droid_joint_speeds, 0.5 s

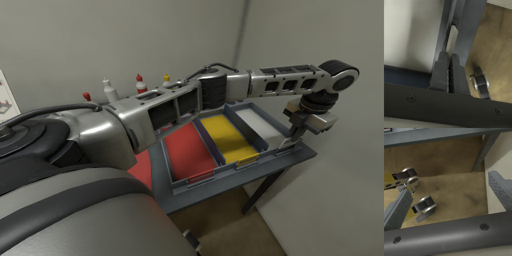R joints 84 67 -57 123 109 -81 -10, 378 -172 1046, 20 51 -84, 93 -36 0, 110. L joints 87 4 -80 55 80 -90 22, 565 6 908, 9 -5 -99, -47 -88 0, 4. Torso joints 349. Base. Head 42 42. Camera 102 56 1229, 55 50 -67, 67 -74 0

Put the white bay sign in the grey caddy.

[0.00, 0.00, 0.00, 0.00, 0.00, 0.00, 0.00, 0.00, -0.04, 0.01, -0.01, 0.02, -0.02, 0.03, 0.01, 1.00, 0.000, 0.000, 0.000, 0.000, 0.00, 0.00]
